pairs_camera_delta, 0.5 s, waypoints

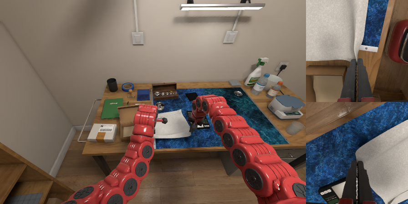R 244 181 839, 0 70 71, -88 -34 33, 2. L -17 215 802, 0 70 71, 26 69 -68, 2. Camera 1505, 0 -73 -69

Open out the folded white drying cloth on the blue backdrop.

R: position x=-13 y=-184 z=-29 rotation rx=+13.5 ry=+7.1 rz=+6.7 grip=+2 | L: position x=-15 y=-199 z=-1 rotation rx=+15.4 ry=+6.9 rz=+6.7 grip=-2
